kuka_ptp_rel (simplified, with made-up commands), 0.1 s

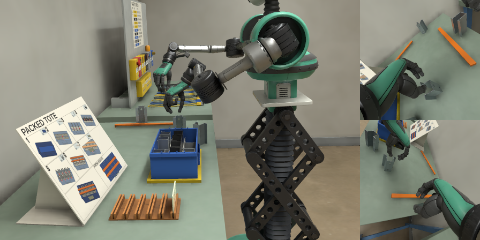R joints 46 70 -42 90 104 -68 -51, 481 -343 177, 0 0 -100, 50 87 0, 24, tips 15 27 124, 23 66 125, 6 67 125, -10 40 66, -21 40 59. L joints 59 2 -81 94 20 -100 87, 416 -123 120, 0 1 -100, -99 -12 0, 24, tips 15 -27 124, 24 -66 126, 6 -67 125, -10 -40 66, -21 -39 60. Torso joints 357. Base. Camera 278 1549 507, 7 -97 -25, -100 -6 -4

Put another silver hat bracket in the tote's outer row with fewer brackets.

R: GRIP(24.0)
L: PTP_REL {A1 -0.25, A2 -0.05, A3 -0.28, A4 -0.36, A5 -0.26, A6 0.41, A7 0.12}
L: GRIP(23.0)
L: SET_thumb({thumb_x 0.0, thumb_y -2.1, thumb_z 0.0})
L: SET_index({index_x 0.0, index_y 3.0, index_z 0.0})
L: SET_middle({middle_x 0.0, middle_y 2.5, middle_z 0.0})
